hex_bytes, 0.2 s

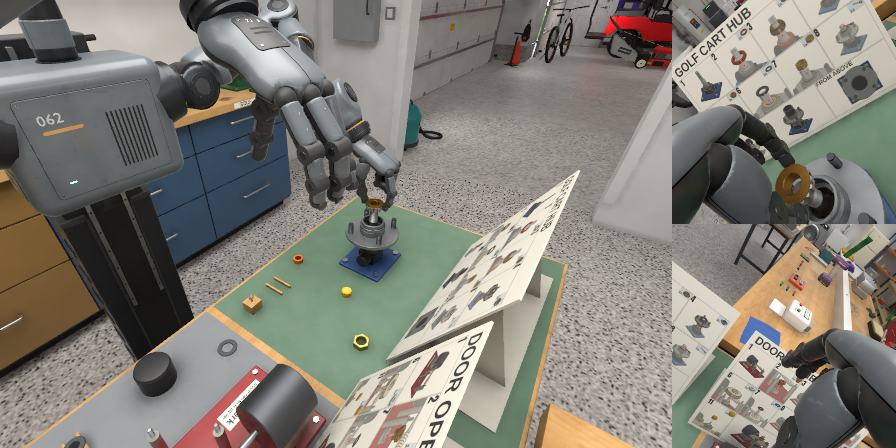R -40 149 319, 0 100 0, 78 0 -63, 96, tips 17 -13 122, 29 106 123, 6 107 125, -18 107 121. L 89 384 640, 2 100 -1, -87 2 49, 21, tips 17 -21 123, 26 -72 124, 6 -45 63, -14 -43 56. Camera 554, 0 57 82, 100 0 0

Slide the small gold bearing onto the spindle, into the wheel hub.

7FF800800800800800000800800800800800800800800800800800800809809847800800800F02800800800800800800800800800800800800
